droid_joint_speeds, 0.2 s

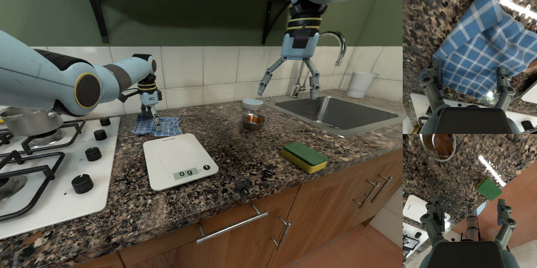R joints 87 -22 10 -2 -96 22, 642 6 170, 0 0 -100, 0 -100 0, 104. L joints 57 21 38 10 -94 -47, 616 464 4, 1 3 -100, -51 -86 -3, 104. Torso joints 494. Head 24 29. Camera 155 37 289, 80 36 -48, 41 -91 0

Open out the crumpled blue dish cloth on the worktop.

[0.01, 0.00, -0.01, 0.00, 0.01, 0.00, 0.00, 0.35, 0.04, -0.61, -0.09, 0.26, -0.14, 0.00, 0.000, 0.00, 0.00]
